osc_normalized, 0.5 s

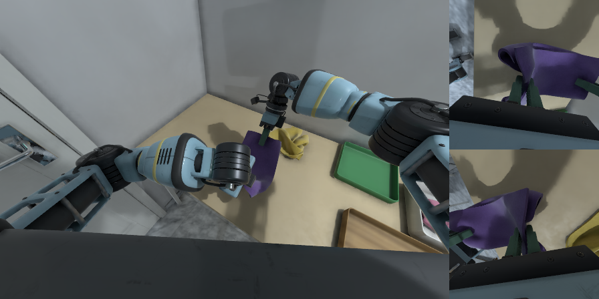R 566 -124 125, -33 17 -93, 82 -43 -37, 12. L 399 -38 126, 33 -17 -93, 82 -43 38, 11. Base. Head 3 52. Camera 172 4 562, 62 3 -78, 5 -100 0

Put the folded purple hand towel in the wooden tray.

[0.000, -0.007, 0.112, 0.000, 0.000, 0.000, 0.84, 0.008, 0.007, 0.116, 0.000, 0.000, 0.000, 0.84, 0.000, 0.000, 0.000, 0.000, 0.000]
